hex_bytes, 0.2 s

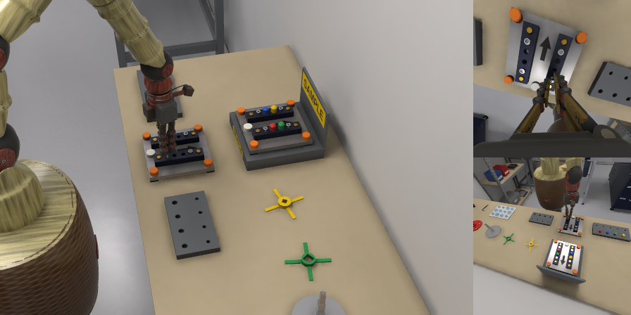R -195 1220 1308, 0 100 0, 54 0 -84, 10. Base. Camera 1298, 0 69 72, 100 0 0

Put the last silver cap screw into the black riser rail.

7FA7F685A800800800FFD800800800
